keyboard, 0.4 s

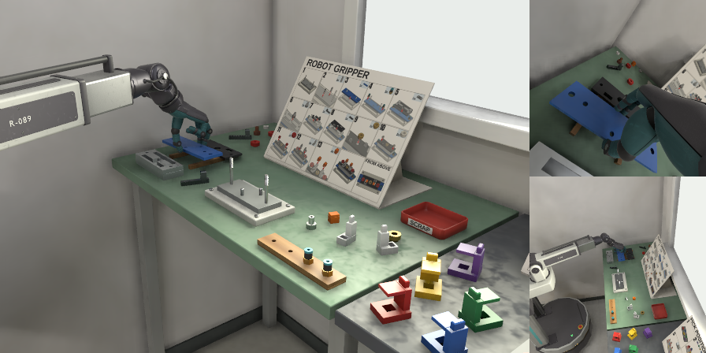R -198 483 1409, 0 100 0, 77 0 63, 52, tips 15 13 122, 23 80 123, 6 80 123, -8 28 66, -17 30 58. Base. Camera 529, 0 38 93, 100 0 0

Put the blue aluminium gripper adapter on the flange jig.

> d5 r44 s8 x15 ring 0 1 -2
